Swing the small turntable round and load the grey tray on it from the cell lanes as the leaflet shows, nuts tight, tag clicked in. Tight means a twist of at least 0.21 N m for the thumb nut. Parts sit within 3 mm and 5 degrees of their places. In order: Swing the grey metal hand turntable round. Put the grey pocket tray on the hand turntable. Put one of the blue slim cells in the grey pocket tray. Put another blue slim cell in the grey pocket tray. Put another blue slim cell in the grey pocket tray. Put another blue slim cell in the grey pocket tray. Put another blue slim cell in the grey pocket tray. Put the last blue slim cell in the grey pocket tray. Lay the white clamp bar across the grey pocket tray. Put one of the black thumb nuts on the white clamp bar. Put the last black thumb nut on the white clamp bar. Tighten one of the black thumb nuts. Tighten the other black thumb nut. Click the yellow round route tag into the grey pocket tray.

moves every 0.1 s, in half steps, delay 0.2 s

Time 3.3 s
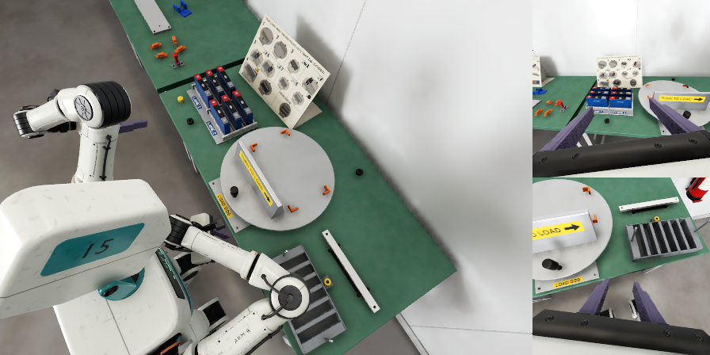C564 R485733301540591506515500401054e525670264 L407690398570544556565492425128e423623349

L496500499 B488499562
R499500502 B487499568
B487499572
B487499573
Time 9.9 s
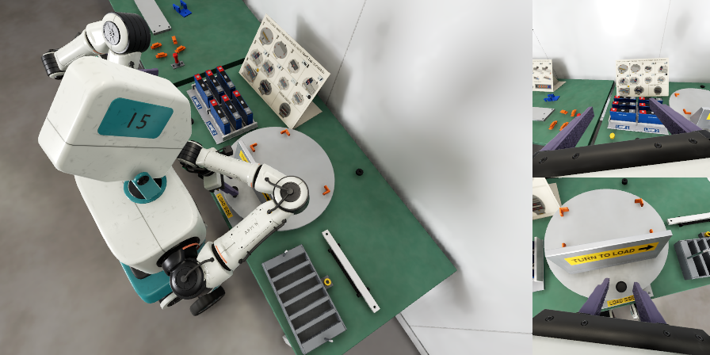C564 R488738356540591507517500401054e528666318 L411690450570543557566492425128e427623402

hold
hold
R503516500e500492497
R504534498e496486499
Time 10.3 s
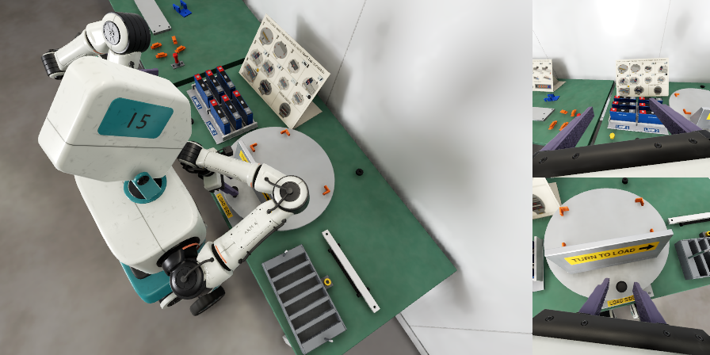C564 R489738356540591507517500401054e528666318 L411690450570543557566492425128e427623402

R504544498e498498503
R504546498499500502500
R501542498
R500532500
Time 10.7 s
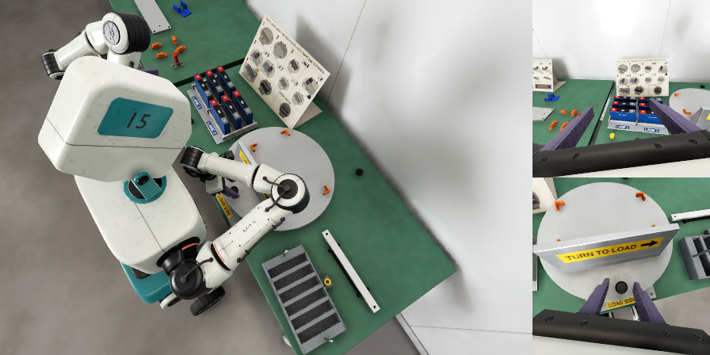C564 R489747355540591507517500401054e528666319 L411690450570543557566492425128e427623402

R500518500
hold
hold
R500500500500500500472
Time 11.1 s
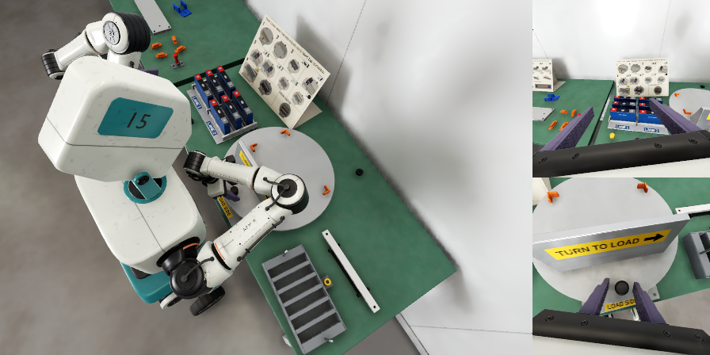C564 R490751355540592506517500401054e528668320 L411690450570543557566492425128e427623402

hold
hold
hold
R499498502
hold
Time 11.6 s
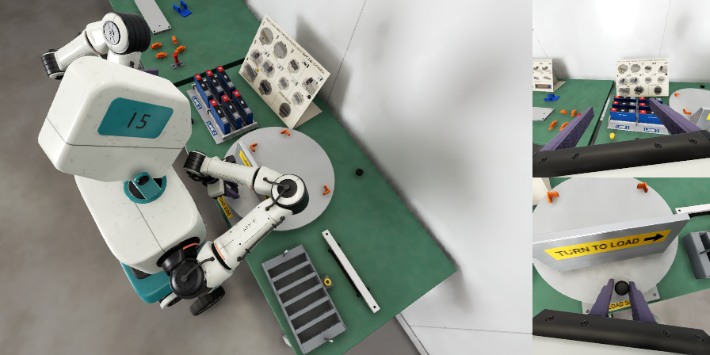C564 R490751355540592506517500401030e528668320 L411690450570543557566492425128e427623402

R499498502500500500496
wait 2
R508498486501502498500
R519498469501504498500
R541498446500506497500
R557500433498508496500
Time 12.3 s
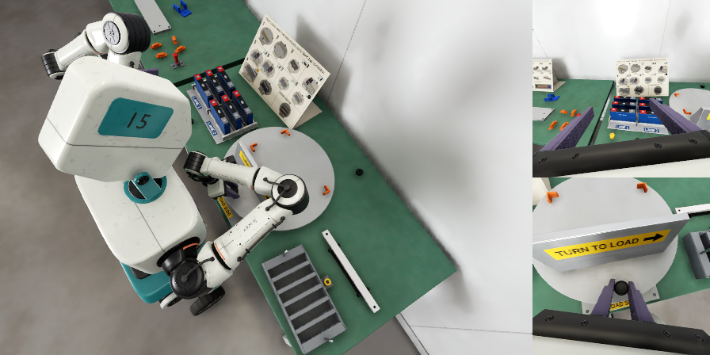C564 R490751354540591507516501401030e530668317 L410690451570544557566492425128e427623402

R571500430499510494500
R578500435499510492507
R586500444498510489500
R589500453500508490500e523490416
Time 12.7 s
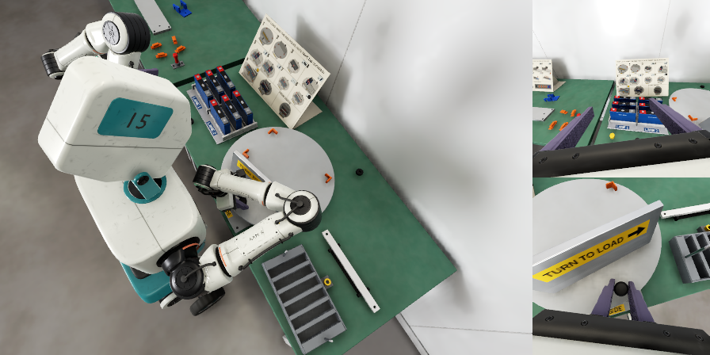C564 R503751341542590505511501401030e538667301 L411690450570543557566492425128e427623402

R593500465500504490505
R595500476498498489500
R600500487499496487507
R600500497501494488505
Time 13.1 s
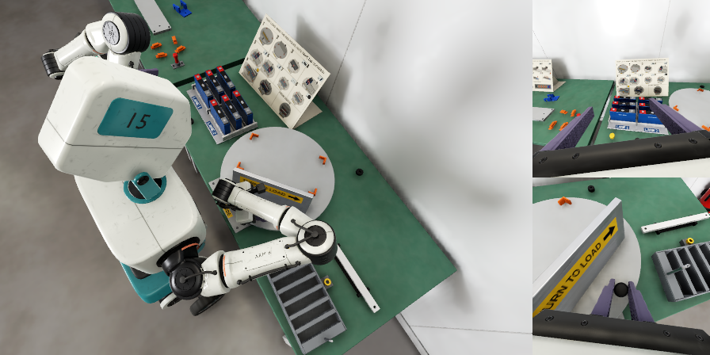C564 R522751332549587505509501400030e544666281 L410690450570543557566492425128e427623402

R596500509501490488500e502504438
R595500521503486490500e499504450
R593500534503482492500e500506456
R589500543503478492500e498508472
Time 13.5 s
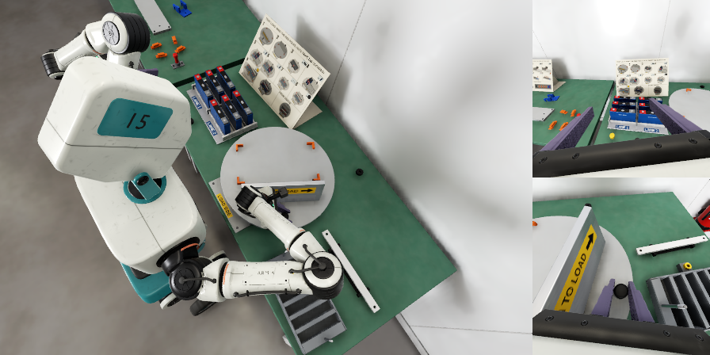C564 R543751332556583508515499401030e544667266 L410690450570543557566492425128e427623402

R581502555503474492500e500510483
R575502563503474495500e501508496
R567502575502474497500e504504512
R560502582503474500500e504504530
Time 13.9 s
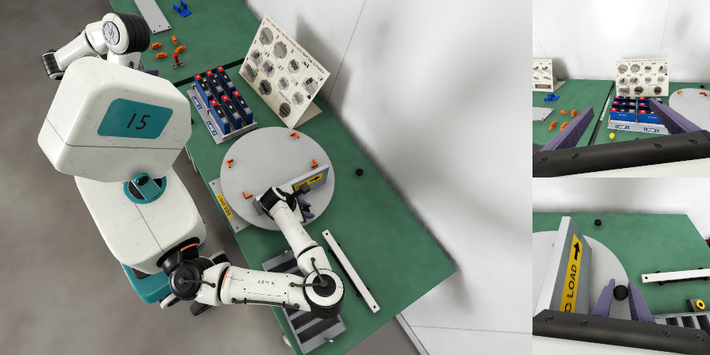C564 R562751340558580519532499405030e544669261 L411690450570543557566492425128e427623402

R547502589500476503500e505502545
R536502594499478504507e505504555
R526502602499478504506e503504568
R514502605498480506500e499504578
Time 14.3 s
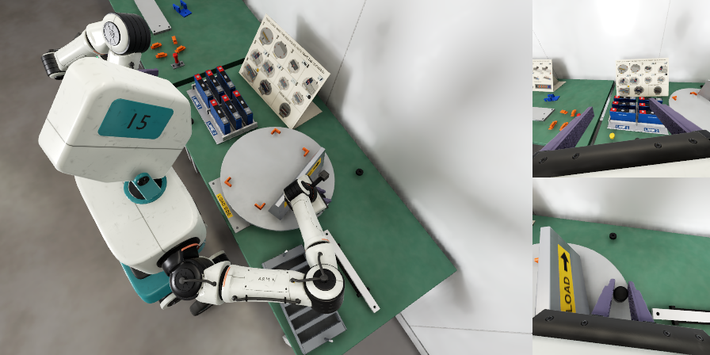C564 R577751356553580528548499412029e545670269 L411690450570543557566492425128e428623402

R502502609499484509500e495508587
R489500610499488509500
R476500610499488509500
R465500605499492509500
